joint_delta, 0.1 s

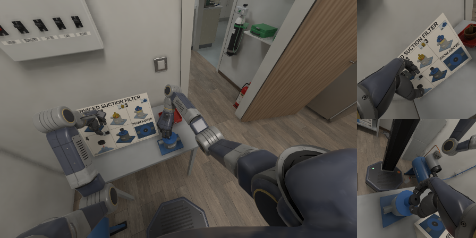R joints -4 52 -16 42 44 -115 -122, 494 -62 146, 0 0 -100, -82 58 0, 33, tips 15 23 124, 24 72 125, 7 70 126, -10 40 66, -21 39 59. L joints 8 30 3 105 5 -99 -8, 522 250 266, 0 0 -100, -100 0 0, 44, tips 15 -18 124, 23 -76 125, 6 -77 125, -10 -41 66, -21 -39 59. Torso joints 695. Base. Camera 108 -18 750, 61 -16 -78, -25 -97 0

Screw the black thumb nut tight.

R500501500497500502499496t500499500i500495500m500499499r500500499l500500500 Lt500500500i501500500m500500500l499500499 B500500500
